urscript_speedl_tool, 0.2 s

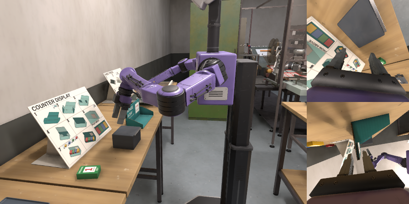R -109 385 1454, -25 31 -92, 96 0 -26, 30. L -183 343 947, -32 94 -8, 46 8 -89, 70. Base. Camera 1374, -1 27 96, 100 3 0

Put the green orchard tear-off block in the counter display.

speedl(in_tool([0.000, 0.000, 0.000, 0.00, 0.00, 0.00]), a=5) # right
rq_move(173) # right
speedl(in_tool([-0.107, 0.156, 0.061, 0.09, -0.11, 0.39]), a=5) # left
rq_move(59) # left
set_base([0.000, 0.000, 0.00])
